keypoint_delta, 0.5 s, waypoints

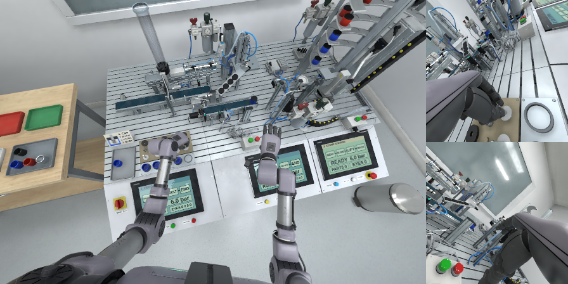R 255 675 281, 27 80 53, 11 -57 81, 96, tips 15 -12 123, 26 105 124, 5 106 125, -16 106 122, -40 102 103. L -164 835 299, 2 100 2, -67 3 -74, 3, tips 15 -36 125, 21 -54 126, 5 -54 125, -12 -41 60, -27 -39 55. Base. Camera 886, 0 93 36, 100 0 0

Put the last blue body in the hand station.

R500500500 L500503500496501496503501504t500503500i500497500m500497500r500500500l500500500 B500500500
